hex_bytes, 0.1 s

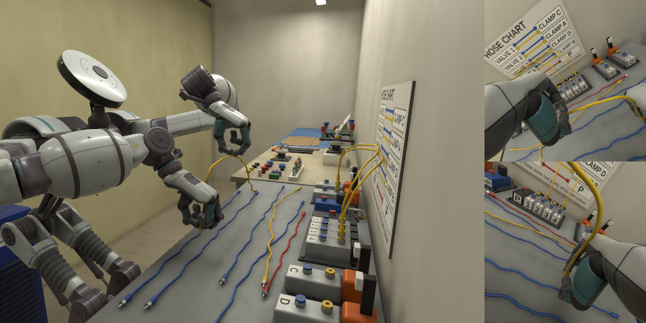R -104 358 747, 2 100 3, 92 -1 -39, 0, tips 24 42 133, 28 70 136, 9 54 79. L -22 186 898, 5 100 -1, -95 5 32, 0, tips 25 -48 134, 28 -66 137, 9 -56 79. Base. Camera 433, 0 22 98, 100 -1 0

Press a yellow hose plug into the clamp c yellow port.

7D59147B17E985A879FFF8008008008008008008008177F684B73C7D7800800800FFF800800800800800800800800800800800800
